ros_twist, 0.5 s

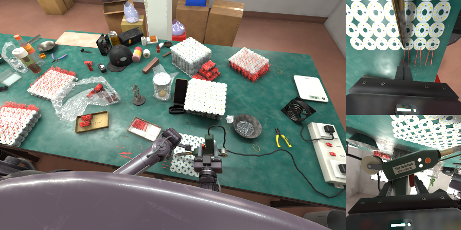R 404 -90 890, 97 4 -22, -10 95 -30, 54. L 375 105 770, 2 16 -99, -100 9 0, 0. Base. Head 12 58. Camera 121 14 1566, 52 11 -85, 21 -98 0

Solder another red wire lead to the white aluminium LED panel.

right_twist: {linear: {x: -0.001, y: 0.001, z: -0.011}, angular: {x: 0.00, y: 0.00, z: 0.00}}
right_gripper: {position: 0.045}
left_twist: {linear: {x: 0.000, y: 0.000, z: -0.005}, angular: {x: 0.00, y: 0.00, z: 0.00}}
left_gripper: {position: 0.000}
cmd_vel: {linear: {x: 0.000, y: 0.000}, angular: {z: 0.000}}
head: {pan: 0.00, tilt: 0.00}
